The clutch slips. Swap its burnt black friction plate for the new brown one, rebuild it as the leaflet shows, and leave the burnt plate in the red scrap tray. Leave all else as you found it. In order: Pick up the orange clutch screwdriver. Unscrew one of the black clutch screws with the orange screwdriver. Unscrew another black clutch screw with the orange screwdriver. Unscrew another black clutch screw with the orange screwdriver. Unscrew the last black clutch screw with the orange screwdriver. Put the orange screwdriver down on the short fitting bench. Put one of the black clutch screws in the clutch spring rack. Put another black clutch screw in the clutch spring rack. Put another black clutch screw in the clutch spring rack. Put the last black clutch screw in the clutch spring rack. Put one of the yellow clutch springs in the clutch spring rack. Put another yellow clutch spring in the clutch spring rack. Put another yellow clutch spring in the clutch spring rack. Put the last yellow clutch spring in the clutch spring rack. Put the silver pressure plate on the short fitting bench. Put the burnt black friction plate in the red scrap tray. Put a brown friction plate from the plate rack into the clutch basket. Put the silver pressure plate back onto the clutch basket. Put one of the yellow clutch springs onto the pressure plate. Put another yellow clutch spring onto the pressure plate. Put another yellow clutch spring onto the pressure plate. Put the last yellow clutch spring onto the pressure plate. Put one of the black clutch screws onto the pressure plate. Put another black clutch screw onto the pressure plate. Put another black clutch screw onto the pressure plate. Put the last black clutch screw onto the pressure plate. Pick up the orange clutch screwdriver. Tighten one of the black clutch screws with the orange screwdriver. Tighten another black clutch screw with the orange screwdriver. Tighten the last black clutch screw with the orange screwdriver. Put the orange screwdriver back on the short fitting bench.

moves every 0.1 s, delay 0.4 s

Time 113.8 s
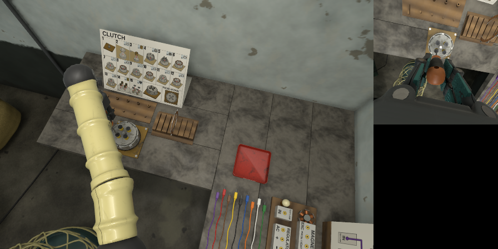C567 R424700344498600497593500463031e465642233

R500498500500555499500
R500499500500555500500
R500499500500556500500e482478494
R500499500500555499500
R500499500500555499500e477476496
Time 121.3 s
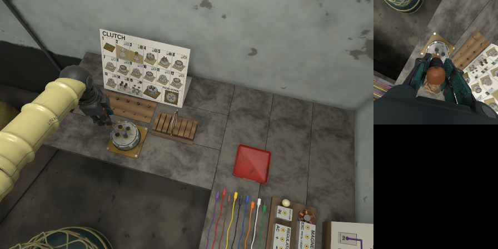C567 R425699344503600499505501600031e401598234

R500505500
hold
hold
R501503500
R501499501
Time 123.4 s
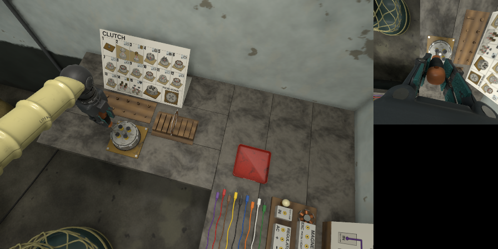C567 R424699344502600498543501590031e393598237

hold
hold
R500502500500476501500
R500503500500451501500e543505488
R501503500500442501500
R501503500500442502500e553511487
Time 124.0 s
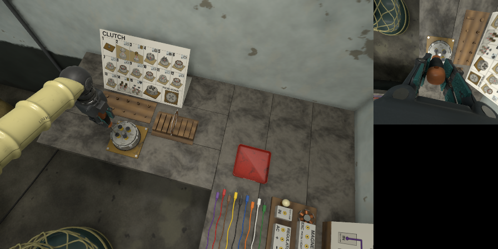C567 R423701344502600499543500590031e392598237

R500503501500441501500
R500503501500441501500e551517490
R500503500500441501500
R500503500500442502500
R500503500500442502500e547525494
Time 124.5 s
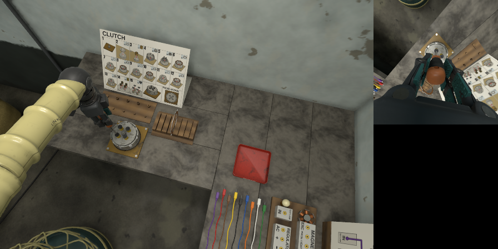C567 R424701344503600500477501597031e411600232

R500503500500441501500
R500502500500441502500e541528498
R500502500500441501500
R500502500499443501500e533528501
R500502500499443501500
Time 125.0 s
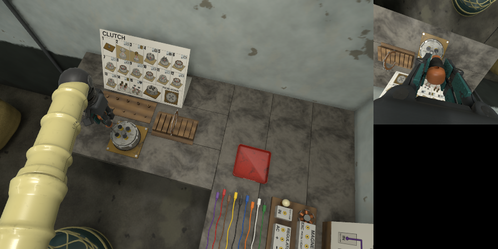C567 R424701344502600502403502525031e434610228

R500502500499444501500
R499502500500444501500e524526504
R499502500500444501500
R500502501499444501500
R500502501499444501500e517524507
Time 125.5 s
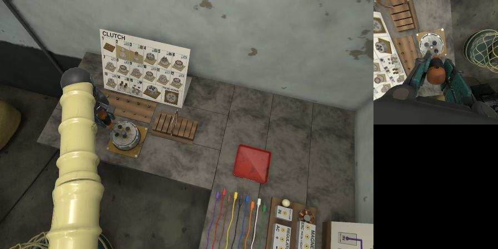C567 R424700344500600502432501426031e451623228

R499502501500444501500
R499502500500444501500
R499502500500444501500e513521506
R499500501500456500500
R501495501500478501500
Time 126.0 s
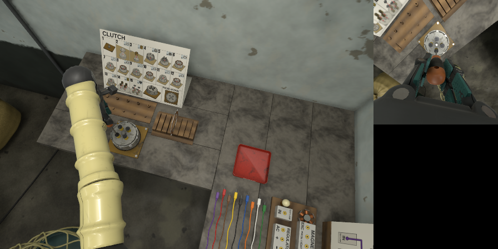C567 R424700344499600499539500408031e461635230

R500493500500506501500
R499494499501532500500e494490496
R498497500500548499500e491486495
R499499500500554500500
R501499501500554500500
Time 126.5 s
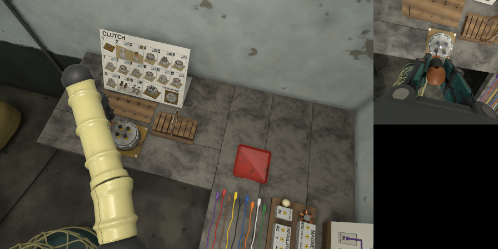C567 R424700345500600498593499464031e466643233

R501499500500555500500e487480495
R500499500500555500500
R501500500500556500500e484479495
R501499500500556499500
R501499499500555499500e480478496
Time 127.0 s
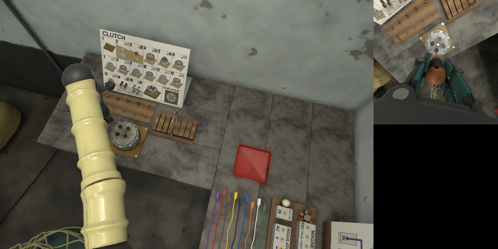C567 R424699345498600499547500412031e461634230

R500499499500555499500
R500499499500556500500e475477497
R500499499500557500500
R500499499500558500500e468476500
R500499499500558500500
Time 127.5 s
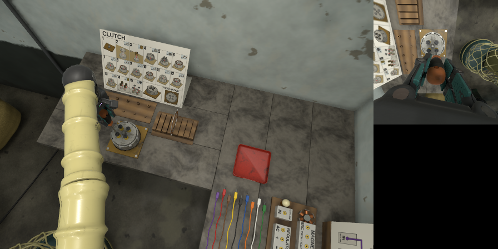C567 R424699345499600501439500421031e451623228

R500499499500559499500e462478503
R500499500500559499500
R500499500500557500500
R499499499500558500500e456482508
R499499499500558500500
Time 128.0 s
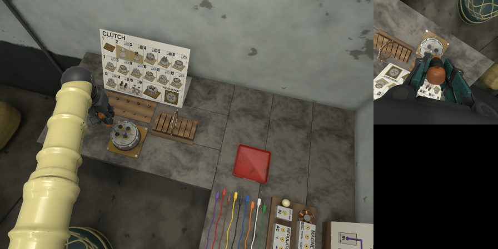C567 R425699344500600502401500515031e435610227

R499499500500558500500
R498499500499557499500e453491513
R498500500499555499500
R499503499500536499500
R499507499500513499500
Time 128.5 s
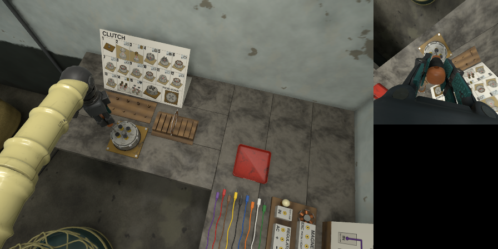C567 R425699344501600501469500595031e412600231

R499506498500502500500
R500503499
hold
hold
R500502500499476499500
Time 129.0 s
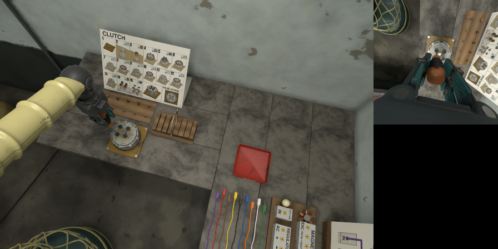C567 R424700344502600499542500591031e394598236

R500503500499451499500e540505489
R501503500500442500500
R501503500500441501500
R500503500499441501500e551514488
R499503500499440500500
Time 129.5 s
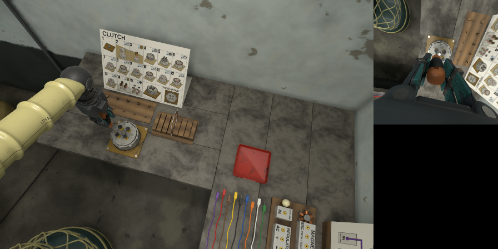C567 R424700344502600499539500592031e396598236

R500502500500440501500e551521491
R500502499500441501500
R500503499499441501500
R500503500499441501500e544528497
R501503501499440501500
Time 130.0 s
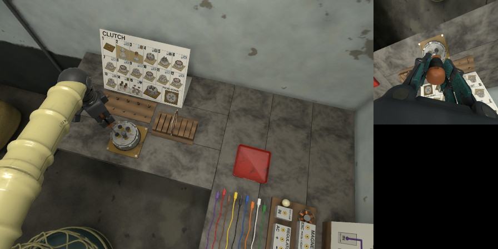C567 R424700344504600502430501571031e421603229

R502503500499441501500
R501503500500442501500e535529501
R500503500500443501500
R501503500499443501500
R501503500499443501500e524528505
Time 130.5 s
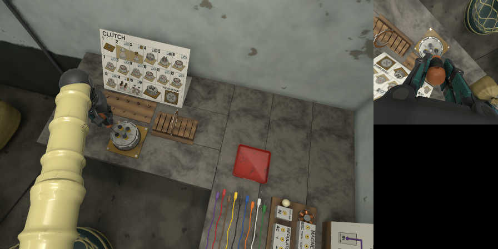C567 R424700344500600503404501471031e443615227

R500503500499443501500
R500502500499443501500
R500503500499444501500e516524508
R500503500499444500500
R500503500499444500500e513522508
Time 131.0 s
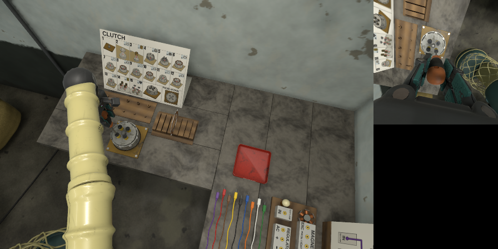C567 R424700344498600501478501402031e457629228

R500503500499443500500
R500500500499456500500
R501496500499478500500
R501493500499506500500e499499501
R499494500499532500500e495492498
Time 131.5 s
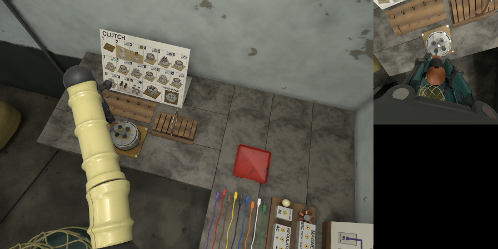C567 R424700344498600499573500432031e465640231

R499497500500548500500e491485495
R499499500500553500500
R500498500500554500500e489481493
R500499500500555499500
R501500500500555499500e487480493
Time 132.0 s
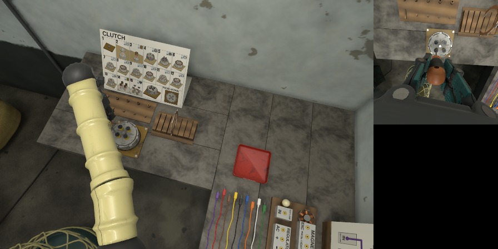C567 R424699344498600497584500445031e465641232

R500499500500555500500
R500499500500555500500
R500499500500556499500e480477494
R500499499500556499500
R500499499500556500500
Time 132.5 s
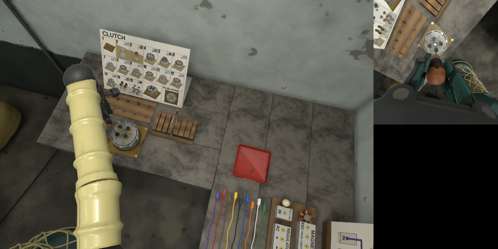C567 R424699344497600500497500400031e458631229

R500498500500558500500e471475498
R499498500500558499500
R500499499500558499500
R500499499500557499500e463477502
R500499499500558500500
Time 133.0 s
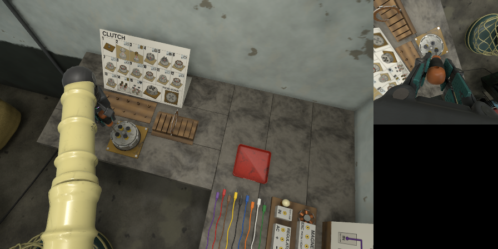C567 R425699344498600502418500443031e447618227

R500500499500558500500
R499500500500558499500e455483508
R498499500500558499500
R499499500500558500500
R500498500500558500500e453491513
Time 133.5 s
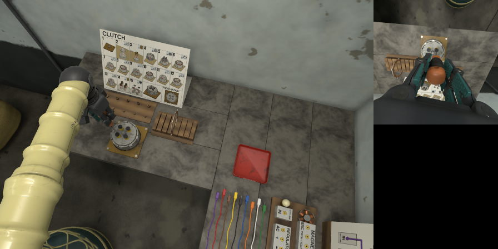C567 R425698344502600502411500546031e427606228

R499499500500555499500
R498503500500535499500
R498507499500513499500
R500507498500502500500
hold
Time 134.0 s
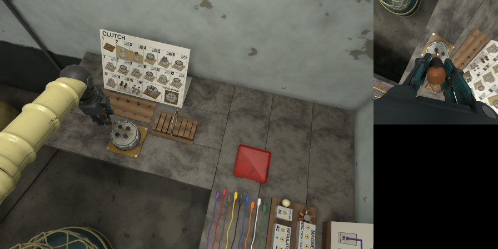C567 R425698344502600499512500599031e402598234

hold
hold
R500501500
R502498500
hold
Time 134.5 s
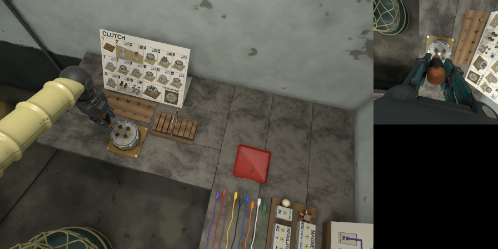C567 R424699343502600500543499590031e394597236

R499499500
R498503500500500500500
R498506499
hold
hold
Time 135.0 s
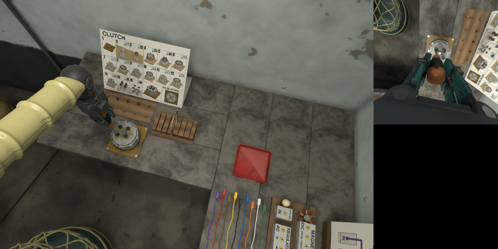C567 R425699344503600499542500591031e394598236

hold
R500502500
R500499500500500501500
R500498501
R499499501
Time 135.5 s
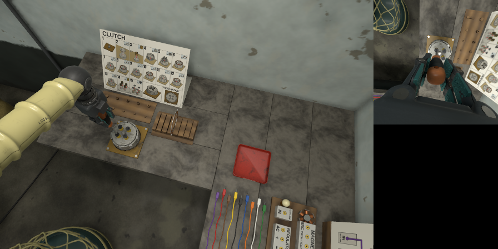C567 R424699343503600499543500590031e394597236

R498502500
R498505499
R499504499
hold
hold
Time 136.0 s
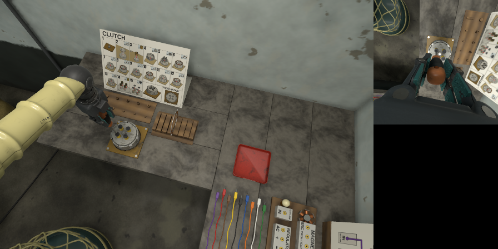C567 R424699344502600499543500590031e394598236

R499502500499476500500e524503495
R499503500499451500500
R501503499499442501500
R501503500499442502500e553513488
R500503500499441501500
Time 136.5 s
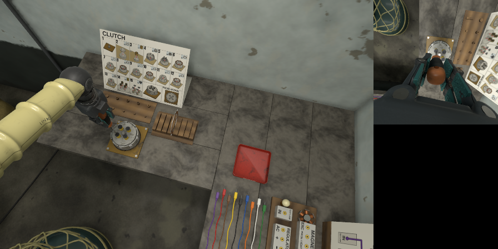C567 R424700343502600500543499590031e394597236

R500503500500440501500e552519491
R500503499500442502500
R500503500500442502500
R500503500500442501500e545525496
R499503501500441501500
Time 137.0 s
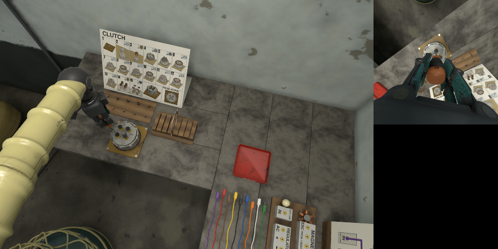C567 R423700344503600501457501590031e417602230

R500503500499441502500
R501502500499441502500e537530500
R500502500499442502500
R500502500499443502500
R500502500500444502500e527527503
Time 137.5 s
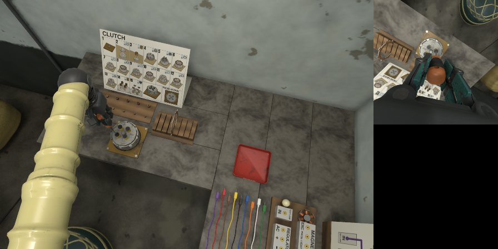C567 R423700344502600502400502492031e439613227

R500502500499444502500
R500502500499444501500e522526505
R499502500499444501500
R499502500499444501500
R500502500499444501500e515523506
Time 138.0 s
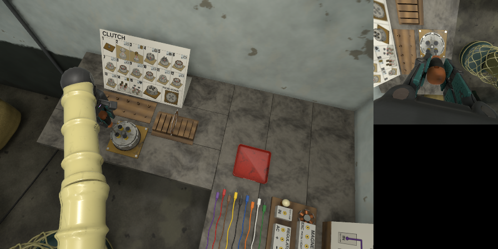C567 R424700344500600501450501414031e455626228

R500502500499444501500
R500502500499444501500
R500499500499456500500e508516505
R500495500500479500500
R500493500500506501500
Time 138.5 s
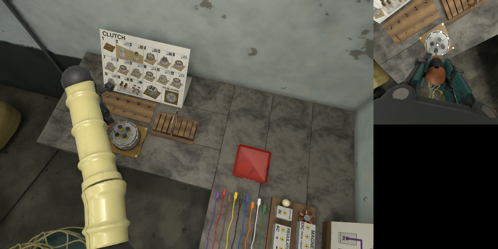C567 R424700344499600499549500413031e463638231

R499494500500532501500
R498498500500548500500e491484496
R500499500500553499500
R502499500500555499500e489481494
R500499500500555500500
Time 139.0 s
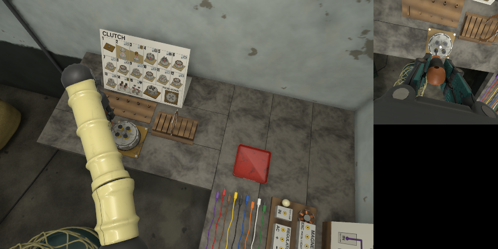C567 R424699344500600498593500463031e466643232

R500500500500555500500
R501499500500555500500e484480494
R500498500500555499500
R500499500500555499500e481479496
R499499500500555500500
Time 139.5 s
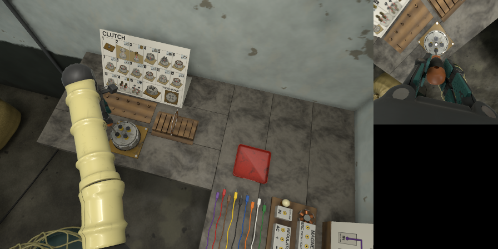C567 R424698344498600499518500402031e460633230

R500499499500556500500
R501499500500558500500e472475498
R500499500500559499500
R500499500500558499500e467477501
R500499499500558499500
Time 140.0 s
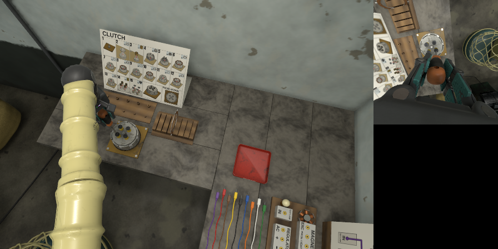C567 R424698344498600501424500435031e450622227

R500499499500557500500
R499499499500557500500e459480505
R499499499500558499500
R499499499500558499500e455484508
R499499500500558500500
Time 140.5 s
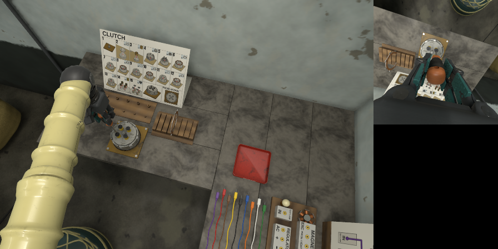C567 R425698344501600502407500537031e433609227

R499499500500557500500
R499500500500554499500e455493513
R498503500500536499500
R498507499500514500500
R500507498
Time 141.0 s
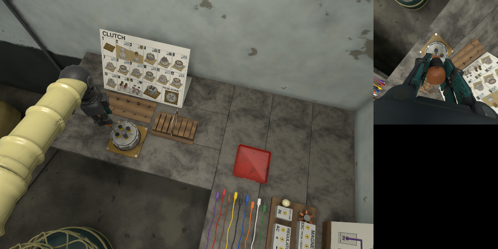C567 R425698344502600500490500600031e409599232

hold
hold
hold
R499502500499475500500
R499502500499450500500
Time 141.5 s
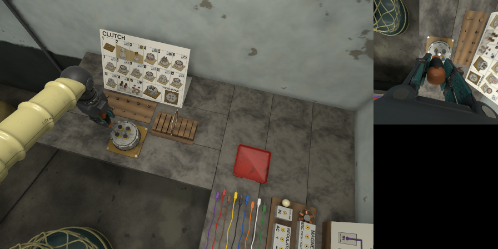C567 R424700344502600500543500590031e396598235

R500502499499440500500e551510488
R500502500499439501500
R500502499499440501500
R500502499500440501500e551519491
R500502499500439501500
